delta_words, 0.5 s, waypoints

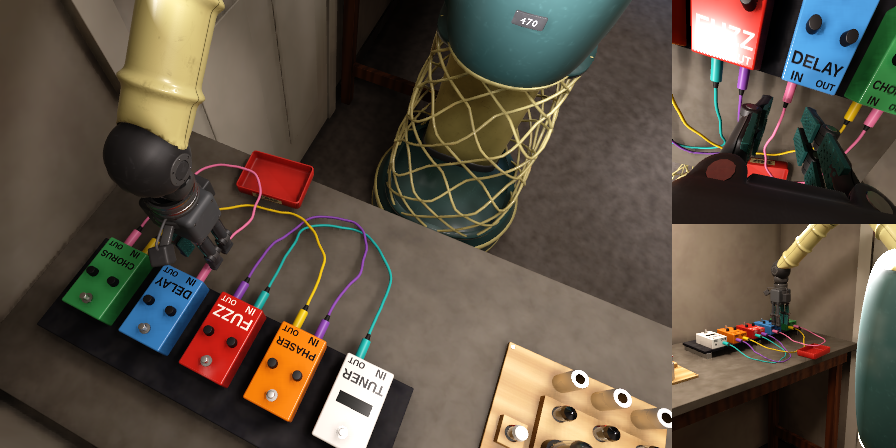R -197 607 271, 0 100 0, -90 0 43, 40. Camera 1575, 1 89 45, 100 -1 0

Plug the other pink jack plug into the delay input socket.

R right 18 up 59 away 29 tipaway 0 open 23
